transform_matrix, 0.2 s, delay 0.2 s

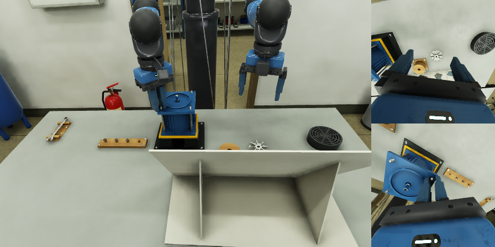R 504 -132 164, 0 0 -100, 61 -79 0, 15. L 460 171 169, 0 0 -100, 34 94 0, 94. Camera 1042 -4 525, -78 -7 -63, -5 100 -6
right matrix: 0.791 0.612 0.002 0.504 0.612 -0.791 -0.002 -0.132 0.000 0.003 -1.000 0.164; gripper: 0.015
left matrix: -0.941 0.338 -0.001 0.460 0.338 0.941 -0.001 0.171 0.000 -0.001 -1.000 0.169; gripper: 0.094

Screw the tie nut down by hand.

right matrix: 0.753 0.658 0.002 0.504 0.658 -0.753 -0.003 -0.131 0.000 0.004 -1.000 0.170
left matrix: -0.941 0.337 -0.001 0.460 0.337 0.941 -0.001 0.171 0.000 -0.001 -1.000 0.169
